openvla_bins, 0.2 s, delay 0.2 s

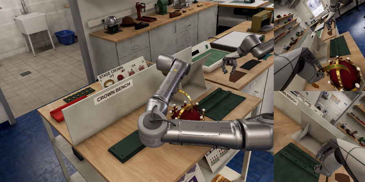R 574 -119 1462, 11 86 50, -66 -31 68, 20, tips 16 33 134, 26 69 136, 7 69 135, -11 44 71. L 203 -9 1216, 12 84 54, -32 54 -78, 2, tips 16 -38 134, 19 -63 136, 7 -49 68, -11 -46 60. Base. Camera 1797, -11 -86 -50

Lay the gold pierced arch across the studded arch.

128 128 128 128 128 128 49 128 128 128 128 128 128 128 128 128 128 128 128 145 126 134 131 143 137 0 128 128 128 128 128 128 128 128 128 128 128 128 128 128 128
